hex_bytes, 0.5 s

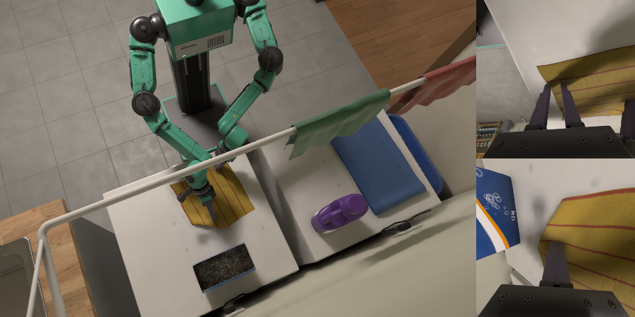R -20 1377 258, 29 81 -51, -29 58 76, 0. L -14 1379 469, -35 93 -15, 39 0 -92, 20. Camera 2245, 5 94 34, 100 -6 0

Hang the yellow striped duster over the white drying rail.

8167D47B17FF8037F6FFF7FB8007F0800800800BF2
